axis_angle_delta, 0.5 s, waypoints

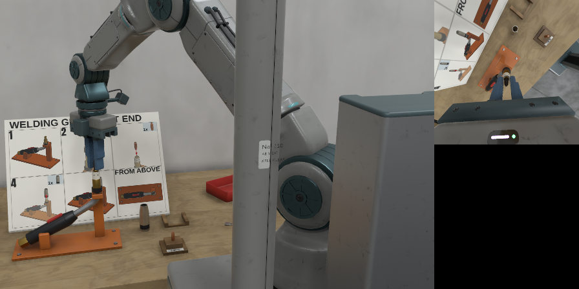R 545 326 1008, 0 1 -100, -77 -64 0, 15. Base. Camera -571 330 1373, 93 -25 -28, -26 -97 1

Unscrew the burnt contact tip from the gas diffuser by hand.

position: 0.1 0.0 0.0; rotation: 0.00 0.01 -1.00 28.4; gripper: 0.0
base: 0.0 0.0 0.0
